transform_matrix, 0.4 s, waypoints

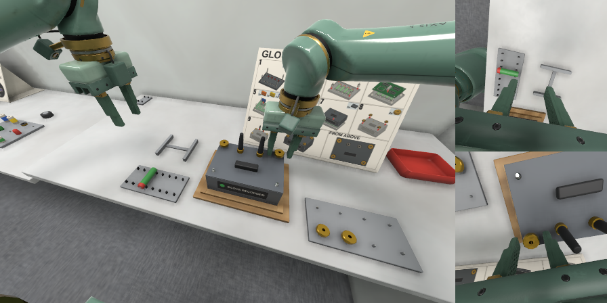R 536 -32 914, -1 0 -100, -5 100 0, 38. L 479 342 992, 0 0 -100, 100 0 0, 45. Base. Camera 235 22 1186, 68 19 -70, 27 -96 0
right matrix: -0.999 -0.047 -0.006 0.536 -0.047 0.999 0.000 -0.032 0.006 0.000 -1.000 0.914; gripper: 0.038
left matrix: 0.002 1.000 -0.002 0.479 1.000 -0.002 0.001 0.342 0.001 -0.002 -1.000 0.992; gripper: 0.045
base: 0.000 0.000 0.000

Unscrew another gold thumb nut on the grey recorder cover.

right matrix: -0.902 0.432 -0.007 0.536 0.432 0.902 0.002 -0.031 0.007 -0.001 -1.000 0.914
